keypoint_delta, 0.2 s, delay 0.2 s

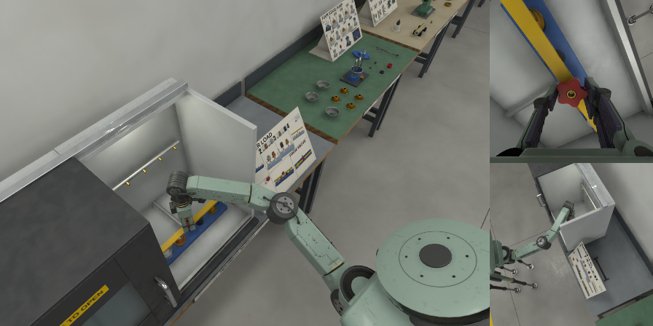R -228 1151 670, 0 100 0, 30 0 -95, 43. Base. Camera 1283, 0 76 64, 100 0 0

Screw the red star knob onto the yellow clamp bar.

R498500501497500513505500487 B500500500
